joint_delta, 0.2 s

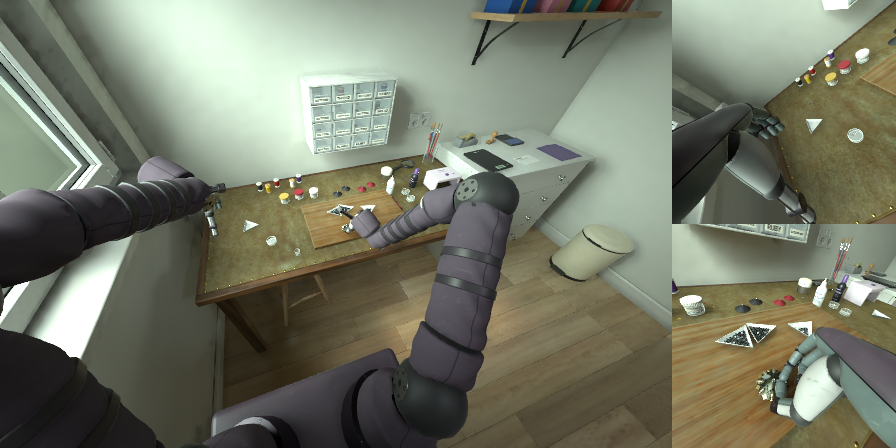R joints 29 36 13 119 -145 34 170, 669 -287 23, 35 27 -89, 63 -77 1, 0, tips 17 33 122, 18 48 122, 7 37 68, -9 35 59, -23 35 53. L joints -23 19 -12 107 -47 28 43, 653 179 233, 0 0 -100, -100 0 0, 114, tips 15 24 137, 21 -109 141, 4 -109 141, -13 -110 136, -28 -111 118. Torso joints 432. Camera 50 -25 728, 67 -22 -71, -31 -95 0

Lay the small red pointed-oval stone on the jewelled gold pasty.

R500500500500500500500501t499495500i499505500m500500500r500500500l500500500
